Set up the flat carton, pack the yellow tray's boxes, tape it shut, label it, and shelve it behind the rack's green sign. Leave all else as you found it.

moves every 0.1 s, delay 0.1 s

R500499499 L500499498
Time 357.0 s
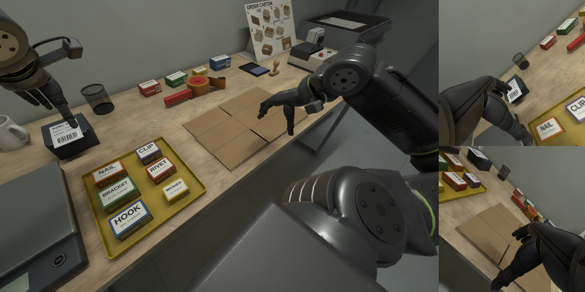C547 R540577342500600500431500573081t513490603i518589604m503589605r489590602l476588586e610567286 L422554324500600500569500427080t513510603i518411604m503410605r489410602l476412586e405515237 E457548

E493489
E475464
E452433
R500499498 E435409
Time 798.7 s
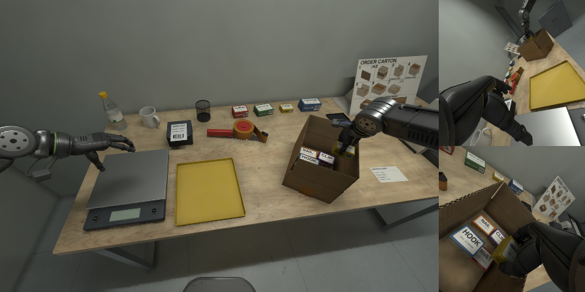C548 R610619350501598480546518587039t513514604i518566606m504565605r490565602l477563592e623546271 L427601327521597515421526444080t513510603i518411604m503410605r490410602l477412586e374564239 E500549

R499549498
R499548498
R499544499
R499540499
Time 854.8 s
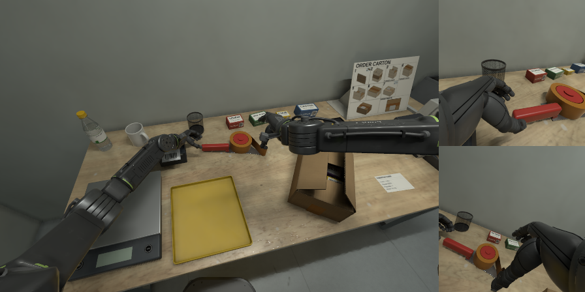C548 R538601355476592531506469595081t513490603i517589604m503590605r489590602l476588586e611542287 L480647385574567509511501401048t513491604i517430605m503430605r490429602l477428592e429604287 E500549

L506521498
L508523498
L509524498
L511525498l502499500
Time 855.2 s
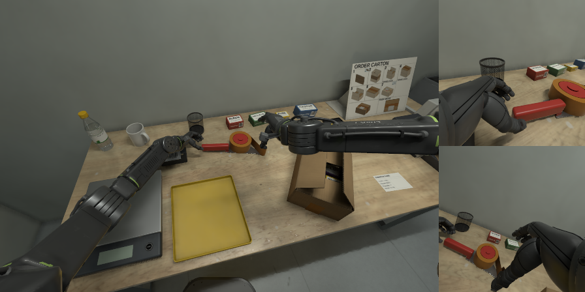C548 R537600356476592532506469595081t513490603i517589604m503590605r489590602l476588586e610543290 L480650389569571511512504401048t513491604i517430605m503430605r490429602l475429592e432603292 E500549

L511524497
L506515498
L500504496
Ll500501500
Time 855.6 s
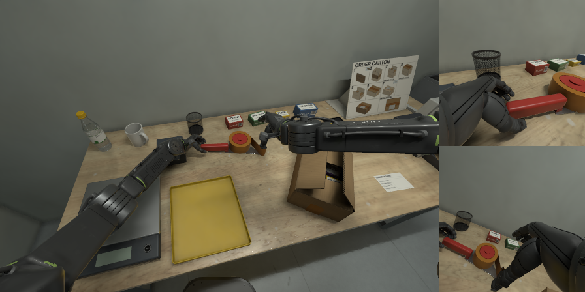C548 R537601356476592531506469595081t513490603i517589604m503590605r489590602l476588586e609542288 L483655387570571509513501401048t513491604i517430605m503430605r490429602l477427592e435603291 E500549

hold
hold
hold
hold
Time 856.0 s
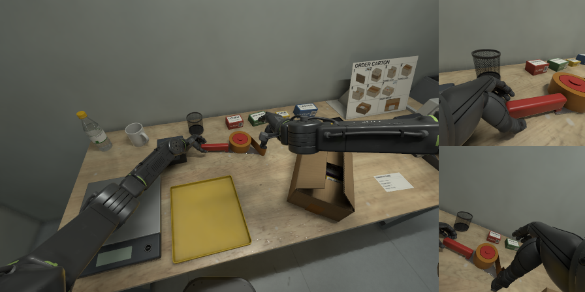C548 R537601355476592531506469595081t513490603i517589604m503590605r489590602l476588586e610542288 L483655387570571509513500401048t513491604i517430605m503430605r490429602l477428592e436603291 E500549

L499502494501501497500
L500501495500501500500
L501500494500501505500
L503498494500501508500
L504496495500501511500e495496502
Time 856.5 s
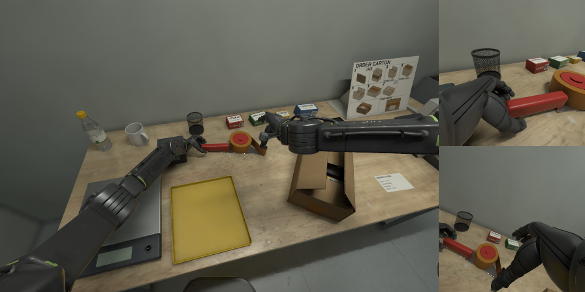C548 R537601355476592531506469595081t513490603i517589604m503590605r489590602l476588586e611542287 L484656386566575507512499401048t513491604i517430605m503430605r490429602l477428592e435603290 E500549

L504495496499500514500
L504496496499500515500
L503497497499500516500
L502498498499500514500
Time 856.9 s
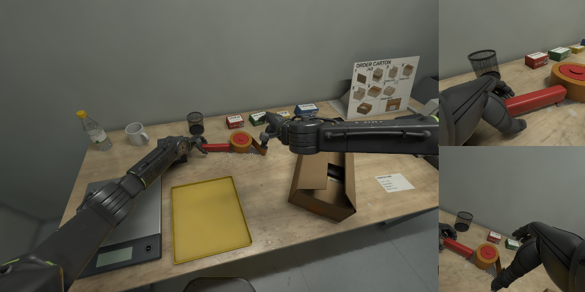C548 R538600355476592531506469595081t513490603i517589604m503590605r489590602l476588586e611542287 L485655385554584506512500401048t513491604i517430605m503430605r490429602l477428592e435601291 E500549

L501498499499500511500
hold
hold
hold
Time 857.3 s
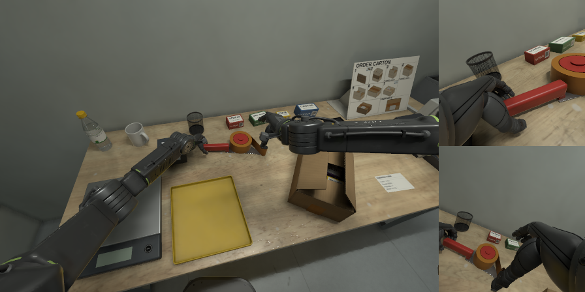C548 R537600355476592531506469595081t513490603i517589604m503590605r489590602l476588586e611542286 L485655384544590505512500401048t513491604i517430605m503430605r490429602l477428592e436600292 E500549

L500499499
hold
hold
Lt500495500i500505500m500505500r500505500l499505500
hold
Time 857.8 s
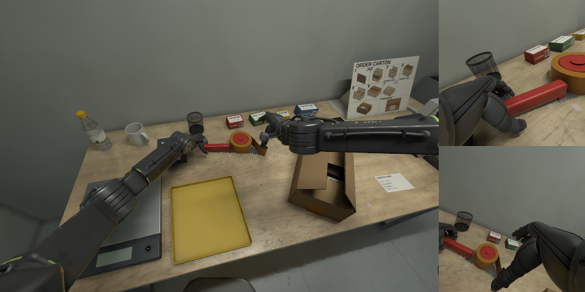C548 R538600355476592531506469595081t513490603i517589604m503590605r489590602l476588586e611542287 L485655385543590505512500401047t513491604i517431605m503431605r490430602l477429592e436600292 E500549

Lt500495500m500505500r500505500
Lt500496500i500505500m500505500r500505500l500505500
Lt500496500i500505500m500505500r500505500l500505500
Lt500496500i500505500m500505500r500505500l500505500
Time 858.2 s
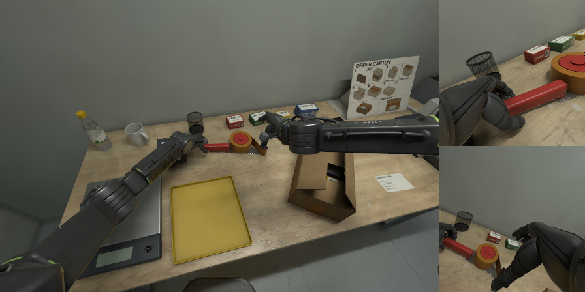C548 R538600355476592531506469595081t513490603i517589604m503590605r489590602l476588586e611542287 L485655385543590505512500401035t513485604i517437605m503438605r490437602l477436592e436600292 E500549

Lt500496500i500505500m500505500r500504500l500505500
Lt500496500i500505500m500505500r500504500l500505500
Lt500496500i500505500m500505500r500504500l501505500
Lt500496500i500505500m500499500r500504500l501505500
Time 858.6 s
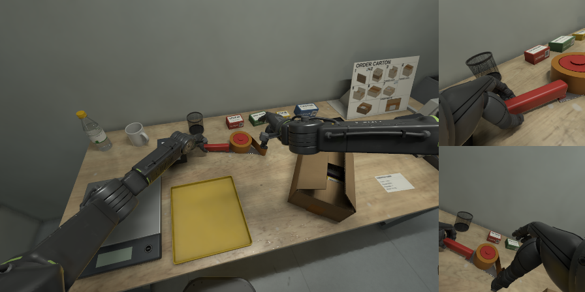C548 R537600355476592531506469595081t513490603i517589604m503590605r489590602l476588586e611542287 L485655385543590505512500401025t513480604i517443605m503443605r490442602l477442592e436600292 E500549

Lt500496500i500505500m500498500r500504500l500505500
Lt499496500i500506500r500504500l500505500
Lt499496500i500501500r500504500l500505500
Lt501489497i500506498m500504499r500502500l500502500
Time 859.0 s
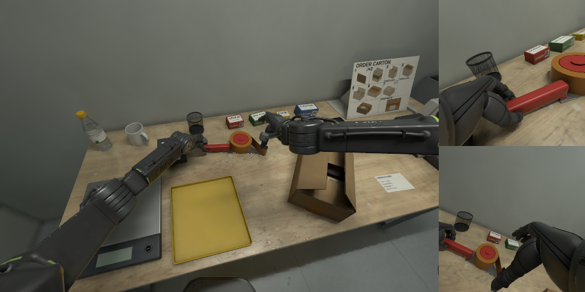C548 R538600355476592531506469595081t513490603i517589604m503590605r489590602l476588586e611542287 L485655385543590505512500401022t513478605i517447606m503441605r490445602l477448592e436600292 E500549

Lt502477492i500512496m500507498r500503499
Lt504468486i499518493m500510497r500505498l500499500
Lt503470487
Lt504469486i499520492m501508497l500501500
hold
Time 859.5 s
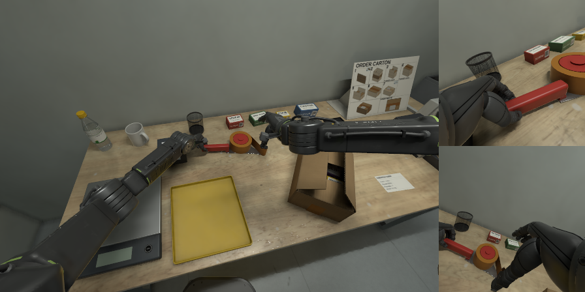C548 R537600355476592531506469595081t513490603i517589604m503590605r489590602l476588586e611542287 L485655385543590505511500401016t513475604i517447606m504446605r489445602l477450592e436600292 E500549

Lm501507498
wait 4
L499499498
hold
hold
hold
L500495498500499501500
L501491498500499503500
L502485498499500506500
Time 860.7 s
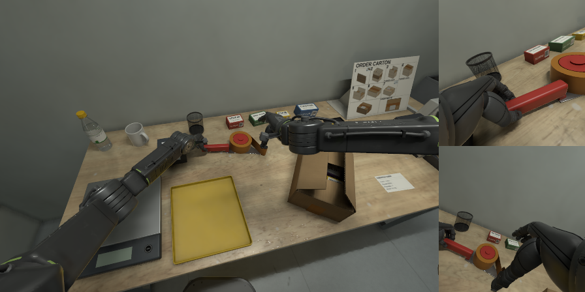C548 R537600355476592531506469595081t513490603i517589604m503590605r489590602l476588586e611542286 L485654384542590505512500401016t513475604i517447606m504446605r489445602l477450592e436600292 E500549

L503480499499500508500
L505474499499500509500
L507470499499500511500
L509468499499500511500
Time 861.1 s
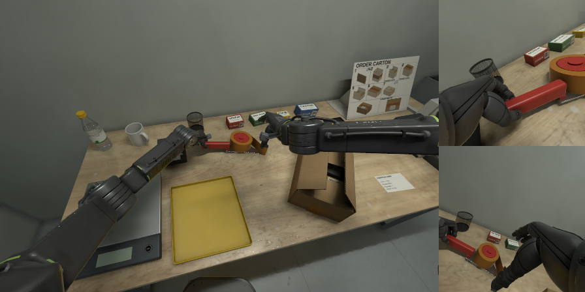C548 R538600355476592531506469595081t513490603i517589604m503590605r489590602l476588586e611542286 L487647384533594504512500401016t514474604i517446606m504445605r489445602l477450592e436598294 E500549

L510468500499500512500t502471487m500508497
L510471501499500511500
L509474501499500510500
L508479501500500508500
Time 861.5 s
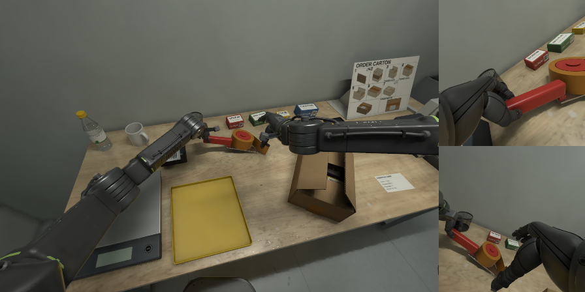C548 R537600355476592531506469595081t513490603i517589604m503590605r489590602l476588586e611542286 L489638385521598502512500401016t514474604i517445606m504445605r489445602l477450592e439594298 E500549

L507485500500500506500
L504490500500500504500
L502495499
Lt501472487i500522490m500508496
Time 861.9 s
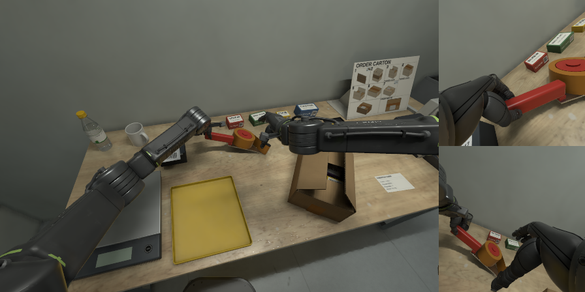C548 R537600355476592531506469595081t513490603i517589604m503590605r489590602l476588586e611542286 L491634385516599501511500401016t514474604i516445606m504445605r489445602l477450592e441591300 E500549

hold
hold
hold
L499499499502499500500
R498500499t500507501i500497501m500497500r500497500l501498501 Lt501473488i503523491
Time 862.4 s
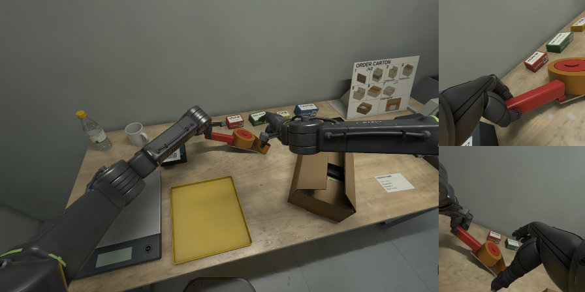C548 R537600355476592531506469595081t513490603i517589604m503590605r489590602l476588586e611542286 L491634385516599501511499401016t513474604i513445606m503445605r489446602l477450592e441591300 E500549

R496503502t500509501i500492501m500491500r500491500l501494503 L498499499501499499500
R492507506499499500500i500490501m500494500r500493500l501492504 L498498499500499496500
R488513511499498501500t500505500i500495500m500494500r500495500l500494503 L497499499500499493500
R485517515498498501500i500501500m500499500r500496500l500499501 L497499498500499491500e493501498
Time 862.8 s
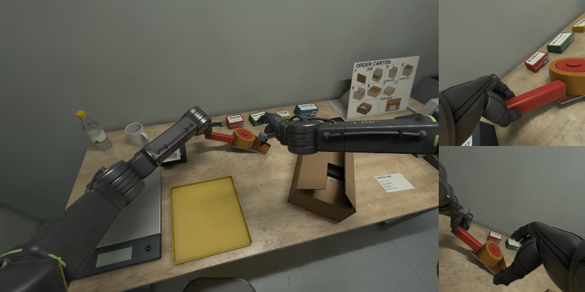C548 R536602356476592531505470595071t513498604i517580606m503583605r490583602l477582589e609543289 L491634385518598502512499401016t514474604i518446606m503445605r490445602l477450592e441592299 E500549

R483520517498498501500t500508500i500499500m500497500l500499500 L497499498500499490500
R482522518498498501500t500501500m500497500 L497499498499498489500
R482523520498497501500t500499500 L497499498499498489500
R481523521498497501500 L497498498499498489500
